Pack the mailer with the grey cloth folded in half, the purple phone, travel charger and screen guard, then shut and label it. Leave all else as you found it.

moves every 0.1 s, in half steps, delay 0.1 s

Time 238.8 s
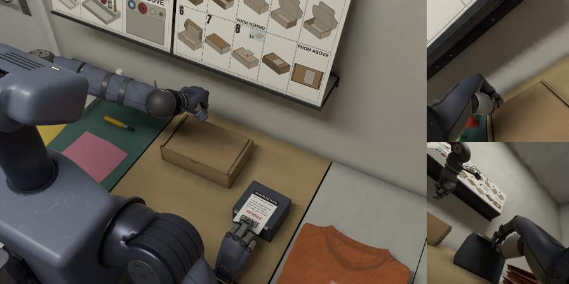C549 R519767408554521581512402517000t515541624i523553625m506554625r491540562l479540556e515738302 L491747487517597517451524416000t507455623i518454624m506457574r490459566l479461559e393692477

Rl500500498
Rr499500497l500500498
Rl500501498
hold
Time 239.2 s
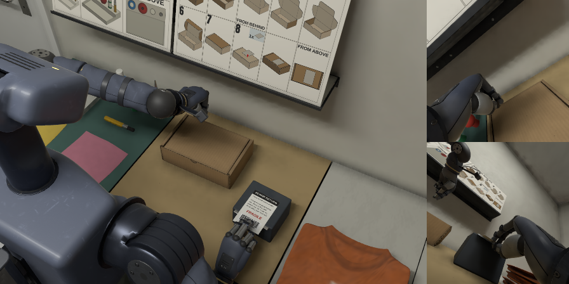C549 R519767408554521581512402517000t515541624i523554625m506554626r490540558l479540553e515738302 L491747487517597517451524416000t507455623i518454624m506457574r490459566l479461559e393692477

Rt501508497r500501499l500501499
hold
hold
Rt500508497r500501499l500501499
hold
hold
Rr500502499
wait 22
Rt499507497m500494497
hold
hold
hold
hold
hold
hold
hold
R501498498
R501496498498500499500
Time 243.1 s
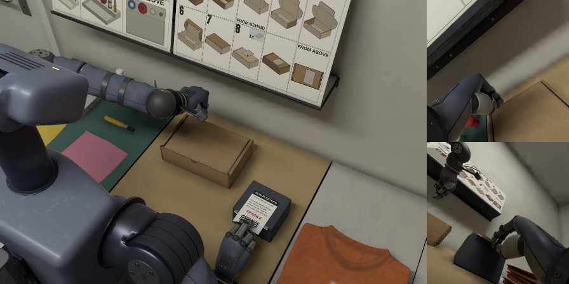C549 R519767408554521581512402517000t515541623i523553625m506553625r490543556l478542551e515738302 L491747487517597517451524416000t507455623i518454624m506457574r490459566l479461559e393692477

R501492498497500501500
R500490500
R500488500497500501500
R500488500
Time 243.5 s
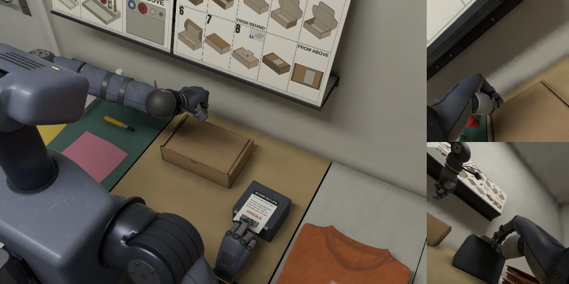C549 R519765408554522581512402519000t515541624i523553625m506553625r490543556l478542551e516737301 L491747487517597517451524416000t507455623i518454624m506457574r490459566l479461559e393692477

R498490499499500502500
R499488497499500502500
R501488498497500501500
R500488500497500501500
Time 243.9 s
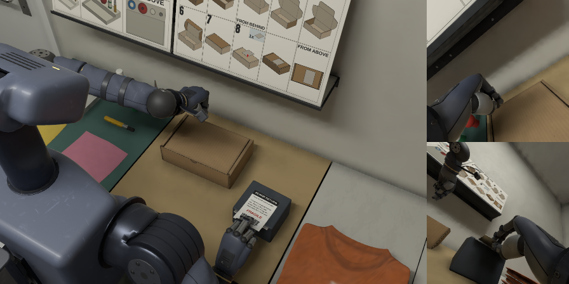C549 R519763408554524581513403520000t514541623i523552625m506552625r490543556l478542551e517735300 L491747487517597517451524416000t507455623i518454624m506457574r490459566l479461559e393692477

R499488502
R500488500499500502500
R500488500498500503500
R502488501
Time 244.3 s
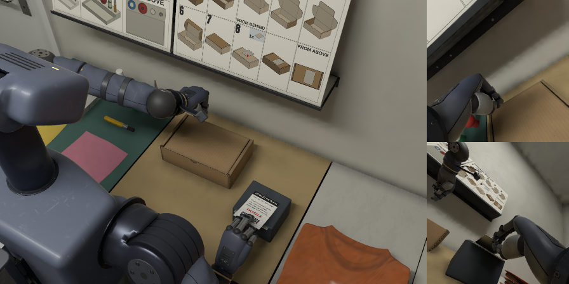C549 R519761408554526580514403522000t514541623i523552625m506552625r490543556l478542551e517734299 L491747487517597517451524416000t507455623i518454624m506457574r490459566l479461559e393692477

R501488503497500501500
R502490501
R500490500497500501500
R500490500
